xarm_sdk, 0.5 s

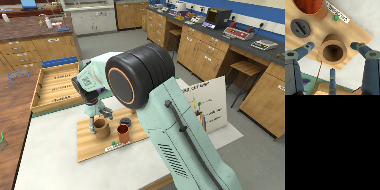R 517 218 114, 0 0 -100, 0 100 0, 105, tips 0 -61 146, 52 31 146, -52 31 146. Base. Camera 45 177 679, 68 -29 -67, -40 -92 0
arm.set_servo_cartesian([517.1, 218.3, 113.5, 180.0, -0.1, -180.0])
arm.set_gripper_position(630)
arm.move_thumb(0.0, -60.9, 146.4)
arm.move_index(52.2, 30.6, 146.3)
arm.move_middle(-52.2, 30.5, 146.3)
base.move(0.0, 0.0, 0.0)

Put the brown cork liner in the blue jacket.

arm.set_servo_cartesian([517.2, 218.4, 100.8, 180.0, -0.1, -180.0])
arm.set_gripper_position(576)
arm.move_thumb(0.0, -52.9, 146.4)
arm.move_index(47.2, 27.6, 146.3)
arm.move_middle(-47.2, 27.5, 146.3)
base.move(-0.1, 0.3, 0.0)
